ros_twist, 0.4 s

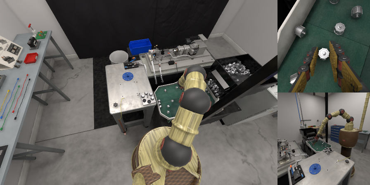R 558 -559 -22, 20 -54 -82, -94 -35 0, 26. Base. Camera 44 162 1036, 50 -17 -85, -32 -95 0

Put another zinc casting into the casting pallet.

twist: {linear: {x: -0.001, y: 0.006, z: 0.054}, angular: {x: 0.00, y: 0.00, z: 0.00}}
gripper: {position: 0.000}
cmd_vel: {linear: {x: 0.000, y: 0.000}, angular: {z: 0.000}}
